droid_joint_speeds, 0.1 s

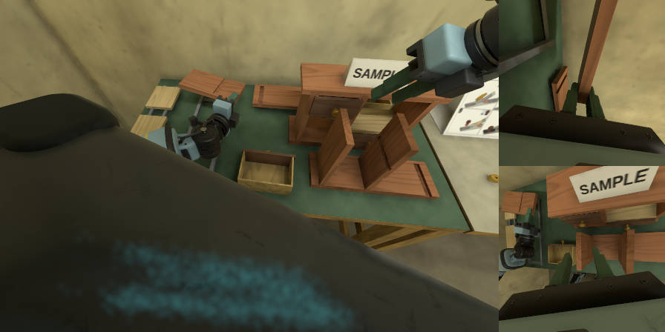R joints 94 25 -52 101 -102 96 38, 511 -54 301, 24 41 -88, 53 -81 -23, 39. L joints 33 47 -42 112 -37 -54 -10, 566 324 106, 98 18 -10, 11 -8 99, 16. Torso joints 478. Base. Head 28 58. Camera 124 32 535, 47 25 -85, 47 -88 0

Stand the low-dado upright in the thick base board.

[-0.03, 0.05, 0.51, -0.69, 0.87, 0.02, -1.01, 0.60, -0.03, 0.33, -0.06, 0.11, -0.17, 0.59, 0.03, 1.00, 0.000, 0.000, 0.000, 0.00, 0.00, 0.00]
